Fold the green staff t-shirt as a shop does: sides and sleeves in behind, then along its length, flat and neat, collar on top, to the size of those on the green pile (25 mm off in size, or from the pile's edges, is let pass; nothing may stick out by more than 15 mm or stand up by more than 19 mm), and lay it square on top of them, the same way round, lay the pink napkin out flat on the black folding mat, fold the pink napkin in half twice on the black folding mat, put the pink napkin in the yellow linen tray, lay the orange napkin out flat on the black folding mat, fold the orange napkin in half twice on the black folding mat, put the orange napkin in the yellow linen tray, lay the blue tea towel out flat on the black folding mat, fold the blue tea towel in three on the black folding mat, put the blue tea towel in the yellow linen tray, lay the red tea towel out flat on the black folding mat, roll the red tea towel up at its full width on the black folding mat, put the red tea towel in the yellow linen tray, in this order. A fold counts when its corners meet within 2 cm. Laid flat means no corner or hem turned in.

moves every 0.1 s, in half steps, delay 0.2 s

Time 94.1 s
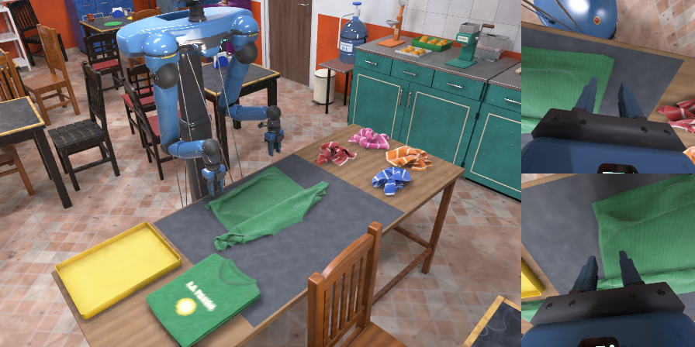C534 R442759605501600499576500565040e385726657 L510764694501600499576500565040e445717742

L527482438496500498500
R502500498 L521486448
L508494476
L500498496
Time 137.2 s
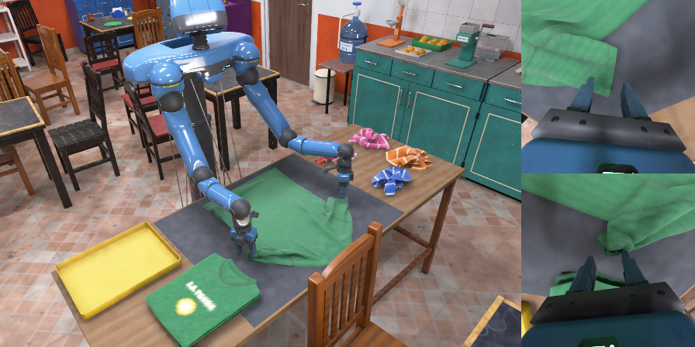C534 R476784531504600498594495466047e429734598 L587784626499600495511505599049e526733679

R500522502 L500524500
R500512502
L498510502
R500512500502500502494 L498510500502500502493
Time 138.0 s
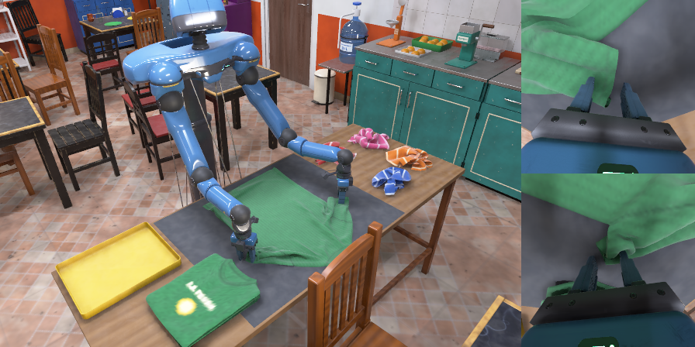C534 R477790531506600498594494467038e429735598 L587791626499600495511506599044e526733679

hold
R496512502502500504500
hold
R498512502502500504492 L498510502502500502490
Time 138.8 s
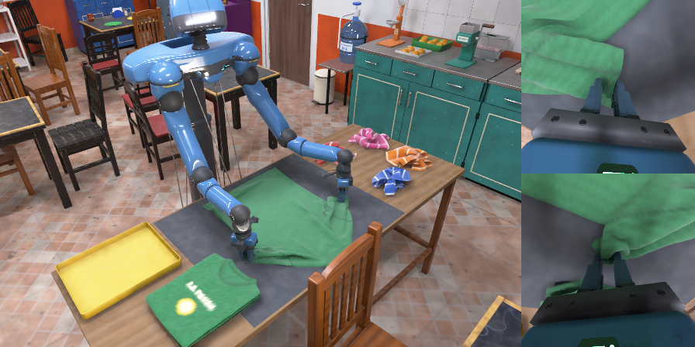C534 R477790531506600498594493466023e429735598 L587791625500600494512506599025e525733679

L498510502
hold
hold
hold
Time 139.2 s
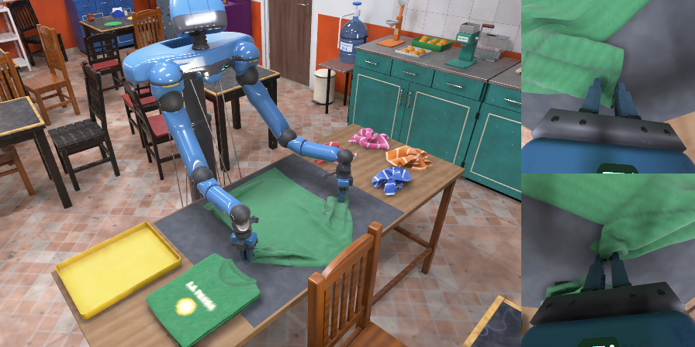C534 R477790531506600497594493466017e429735599 L587791626500600493511507599028e525734679

hold
R496512502502500502494 L498510502504500500491
hold
hold
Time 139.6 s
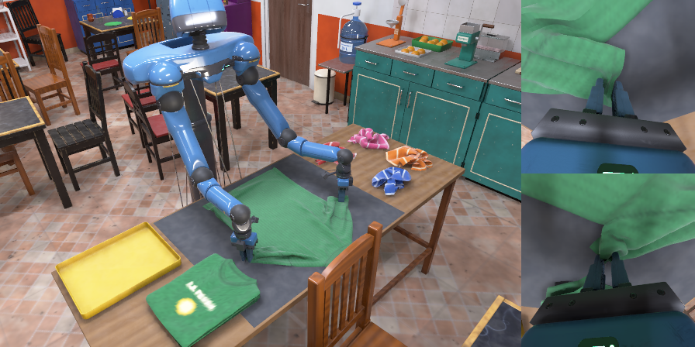C534 R477790531506600497594493466017e429735599 L587790625500600493511507599020e525733679

hold
hold
hold
R496512502502500504495 L498512504502500502496
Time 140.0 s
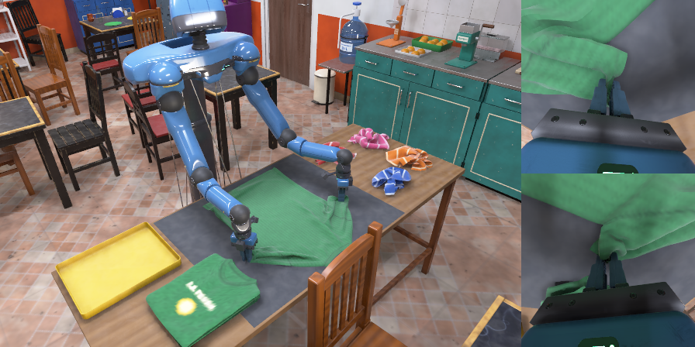C534 R477790531507600498594493466012e429735598 L587790625500600494511506599012e525734679

hold
L498510504502500502496
hold
hold
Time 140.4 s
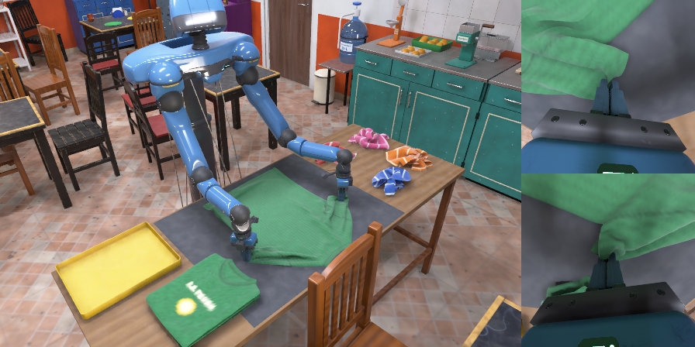C534 R477790531506600498594493466006e429735598 L587790625500600494511506599007e525734679

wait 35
R498512502500498504490
hold
hold
hold
hold
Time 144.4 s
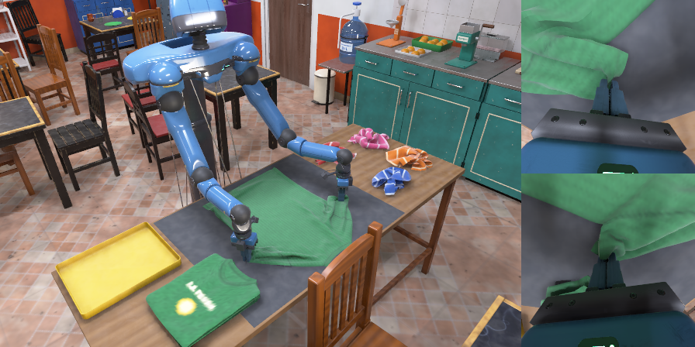C534 R477790531506600498594494467006e429735598 L587790625500600494511506599007e525734679

L500512502
hold
hold
hold
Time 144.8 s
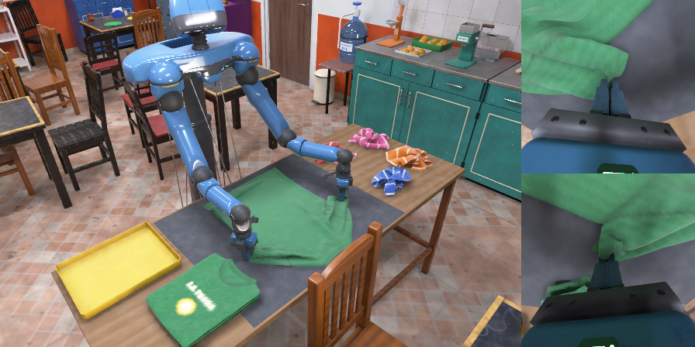C534 R476790531506600498594494467003e429735598 L587790625500600494511506599007e525734679

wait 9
R500500500498498500500 L502500502502502500500
R502486498496496500500 L504488500
R504464494494494500500 L508468498500504498495
R504446492494494498500 L508452496500504496500
R504438490494494498500 L508446496500502494500
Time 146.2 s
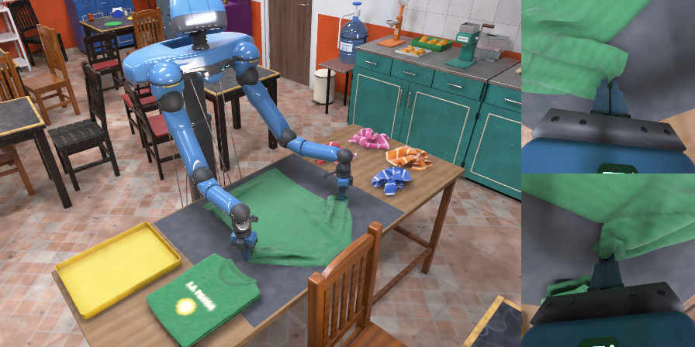C534 R477789531506600496595493468003e429736599 L587789625500600494512506599007e525734679

R506440488494494498500 L508446496500504496500
R508454486494494498500 L510458496498504496500
R510470484494494498500 L514472494498504496500
R514486476492496496500 L518488492498504494500
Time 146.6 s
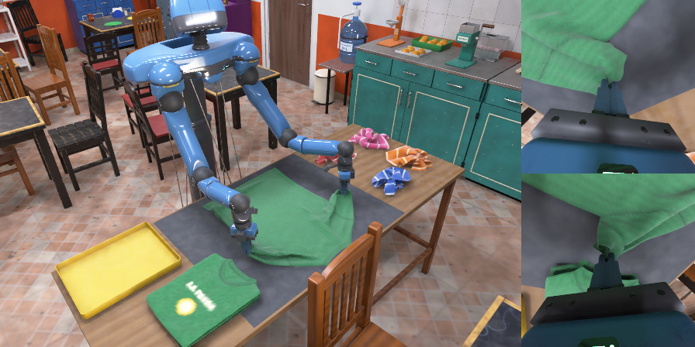C534 R478776529508599492596490473003e430734598 L589778625504600494515505599004e526732678

R517498468490496492500 L522498490494504494500
R517504460488494492500 L526504490492506492500
R519504452488494492500 L530504490492506492500
R519506450488494492500 L528506488492506492500
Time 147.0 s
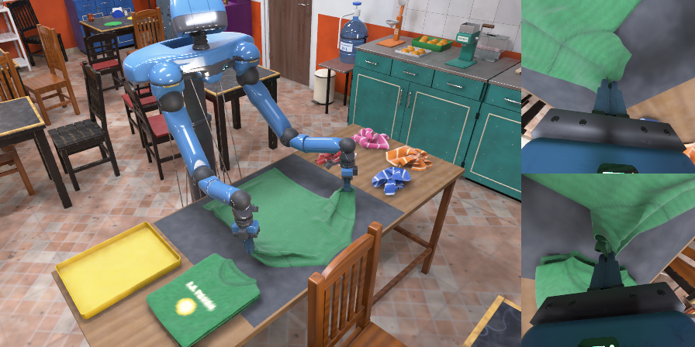C534 R481773523511598487596486477003e431732596 L593775623507599491518507598004e528731677

R519504452488494492500 L526506488492506492500
R517504464488494492500 L520506490492506492500
R512502474488496492500 L514502492494504492500
R506502486492498494500 L506502498496502496500
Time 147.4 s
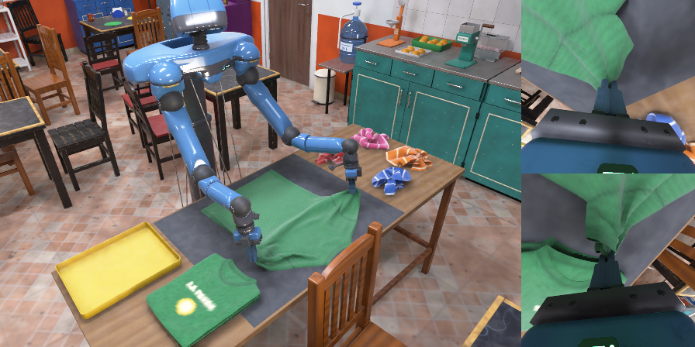C534 R485774513518596479596479483003e432728592 L599776620512598485523512597004e529729678

L502500500
hold
hold
hold
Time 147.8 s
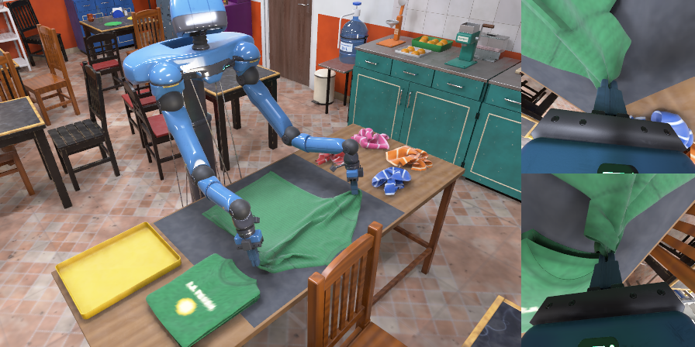C534 R487774509522594474596474486003e431728591 L601777619515597482526514596004e529730678

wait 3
R496504506502498502500 L496504504502500502500
R494510510504496504500 L494510508502498502500
R490518516504494506500 L494516512504496504500
R486526520504494506500 L494522518504496504500
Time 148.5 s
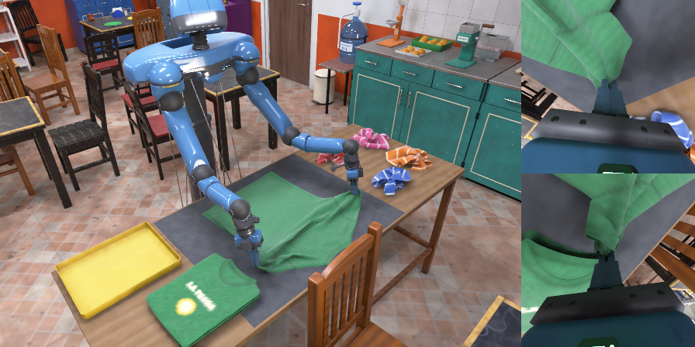C534 R486775509522594475596475487003e431728591 L601777620515597482525514596004e529730678

R482530522504496506500 L494524520504496504500
R480532524504496506500 L492528520504494504500
R480530524506496506500 L490526520502494504500
R482526522506496506500 L490524518502496504500
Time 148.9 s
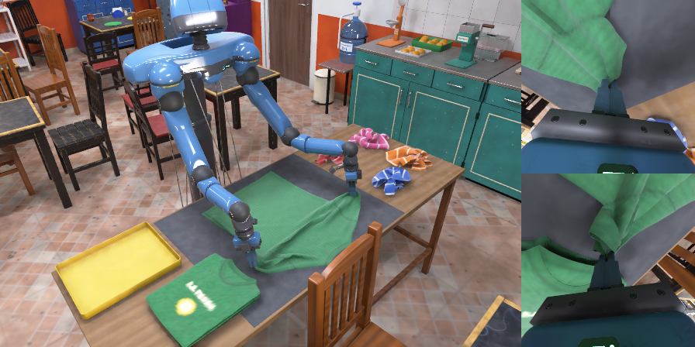C534 R484780513518596479597479489003e430730593 L600782623512598486522511597004e529731679

R486520516504494506500 L492518514504496504500
R490512510504494504500 L496510510504496504500
R496506504 L498504504
hold
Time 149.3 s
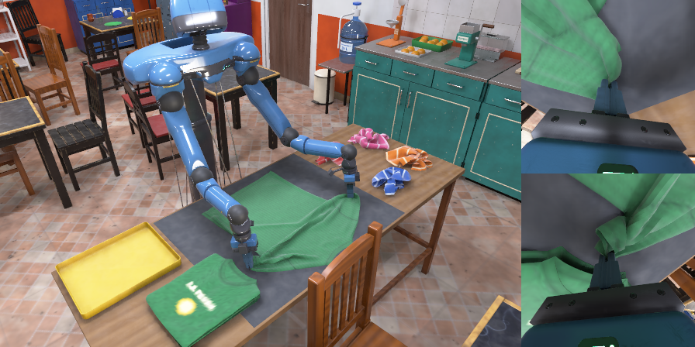C534 R480786518514597483598484492003e429733596 L598787627510599488518510598004e528733681

L500500500
hold
hold
R498498500500500500514
R498500500500500500507
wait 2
